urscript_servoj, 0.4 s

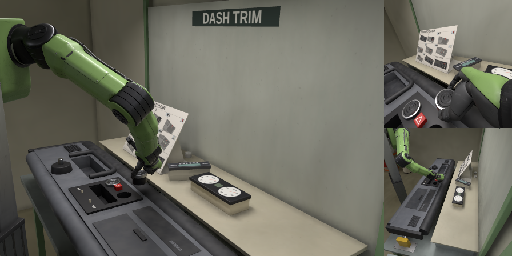R joints -48 61 102 4 103, 317 -354 974, 24 59 -77, 92 -38 -1, 35, tips 15 13 124, 15 80 125, 7 44 63, -10 43 56. Torso joints 906. Base. Camera -879 -794 1505, 94 19 -27, 20 -98 1
servoj([-0.8337, 1.0628, 1.7847, 0.0638, 1.7935])
rq_move(163)
set_thumb([0.015, 0.013, 0.124])
set_index([0.015, 0.080, 0.125])
set_middle([0.007, 0.044, 0.063])
set_ring([-0.010, 0.043, 0.056])
set_torso([0.906])
set_base([0.000, 0.000, 0.0000])

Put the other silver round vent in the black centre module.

servoj([-0.8895, 0.9230, 1.8349, 0.0640, 1.6407])
rq_move(203)
set_thumb([0.016, 0.034, 0.121])
set_index([0.017, 0.059, 0.122])
